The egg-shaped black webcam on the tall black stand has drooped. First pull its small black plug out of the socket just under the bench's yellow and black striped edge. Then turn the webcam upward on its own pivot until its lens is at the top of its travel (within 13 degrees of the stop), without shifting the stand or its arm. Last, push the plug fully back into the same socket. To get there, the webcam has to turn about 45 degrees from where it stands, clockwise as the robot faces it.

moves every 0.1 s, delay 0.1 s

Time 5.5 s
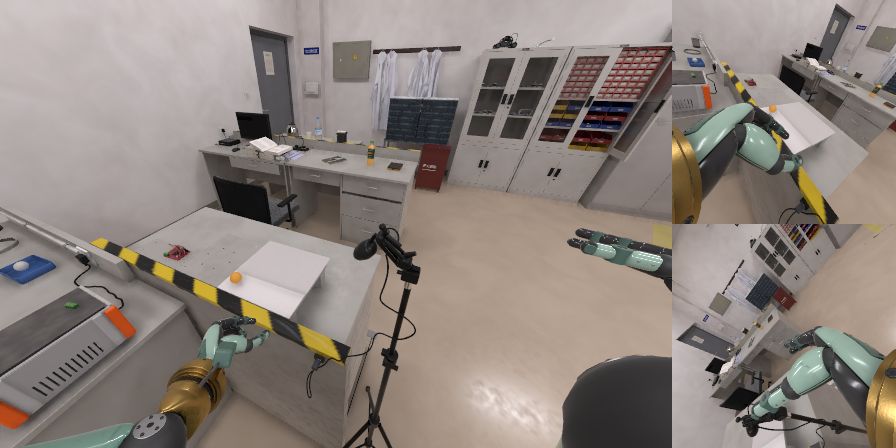C533 R569539297433503574570534563080t513490603i518589604m503590605e529527251 L466598309556554563578492438017t513482604i513440605m505464562e409563245

L518548504496494505500
L518548503496493505500
L517548502496493505500
L517547501496494505500
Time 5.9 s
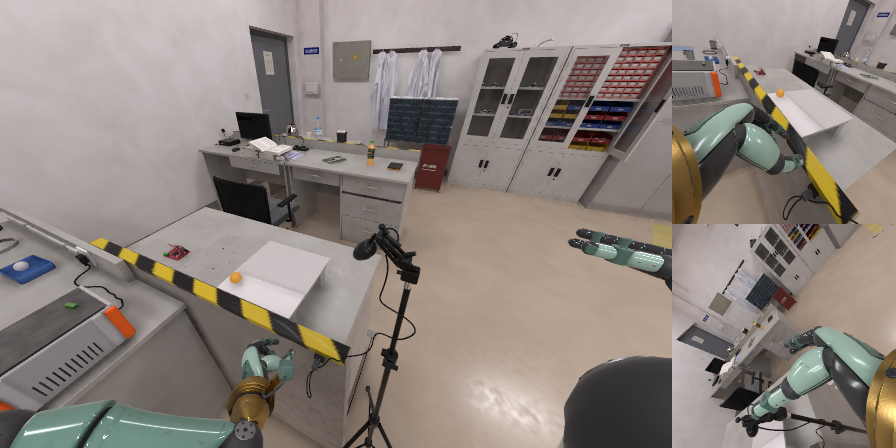C533 R569539297433503574570534563080t513490603i518589604m503590605e528527250 L474620312545562565584495446018t513482604i513440605m505464562e423572262

Re499500500 L517547501496494505500e532535517
L517548502496494504500
L515543503497495503500
L512535504497496503500
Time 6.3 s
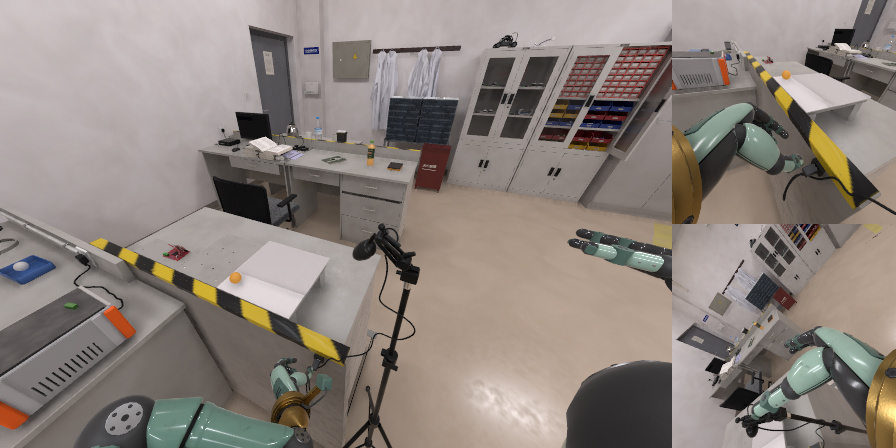C533 R569539297433503574570534563080t513490603i518589604m503590605e528527250 L482644313533568565590499455018t513482604i513440605m505464562e441590271

L509526505498497502500
L505518505499499501500
L502510503499500501500
hold
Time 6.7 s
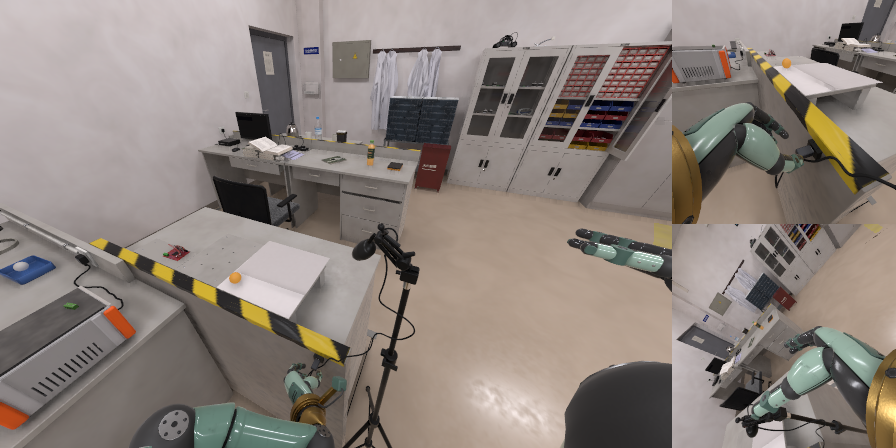C533 R569539297433503574570534563080t513490603i518589604m503590605e528527250 L485653316529571564591501458018t513482604i513440605m505464562e447596271

L500500499
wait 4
L499500498
hold
L499499498
